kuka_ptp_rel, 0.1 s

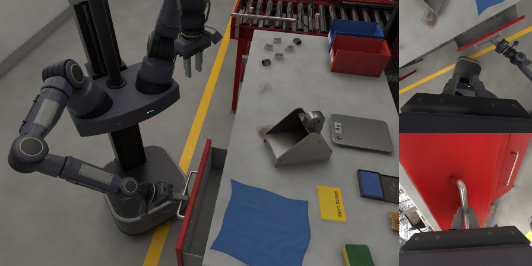R joints 33 84 38 88 9 9 -7, 552 2 124, 32 78 -54, -40 -41 -82, 12. L joints -24 8 1 93 -18 88 41, 386 156 541, 0 0 -100, 24 -97 0, 36. Torso joints 564. Camera 1088 -252 1101, -59 36 -72, 53 85 -1

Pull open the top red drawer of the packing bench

R: PTP_REL {A1 3.60, A2 -1.05, A3 0.20, A4 3.42, A5 -0.84, A6 -0.36, A7 -1.34}
R: GRIP(0.1)
L: PTP_REL {A1 -0.23, A2 0.63, A3 -0.12, A4 3.60, A5 -0.20, A6 -4.13, A7 3.85}
L: GRIP(30.4)
